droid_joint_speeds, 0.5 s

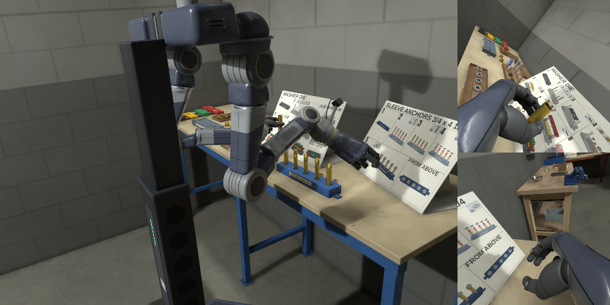R joints -15 -3 1 109 131 79 -59, 469 -270 170, 70 -3 -71, -5 -100 0, 25, tips 15 27 124, 23 67 125, 6 68 125, -10 41 66, -21 39 60. L joints -1 -13 -31 98 88 69 -9, 460 176 202, 98 0 -19, -1 -100 -8, 15, tips 14 -32 124, 23 -63 125, 6 -61 125, -10 -42 58, -22 -41 52. Torso joints 745. Base. Camera -351 -905 595, 43 83 -35, 87 -49 -8

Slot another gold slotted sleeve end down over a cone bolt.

[0.00, 0.00, 0.00, 0.00, 0.00, 0.00, 0.00, 0.73, 0.000, 0.000, 0.000, 0.000, 0.000, 0.000, 0.000, 0.000, 0.000, 0.000, 0.000, 0.000, 0.000, 0.000, 0.000, -0.22, 0.42, -0.52, -0.33, 0.23, 0.73, 0.05, 1.00, 0.001, -0.005, -0.003, 0.000, 0.004, -0.001, 0.000, 0.002, 0.000, -0.002, -0.002, -0.002, -0.001, -0.004, -0.005, 0.000, 0.000, 0.000, 0.000]
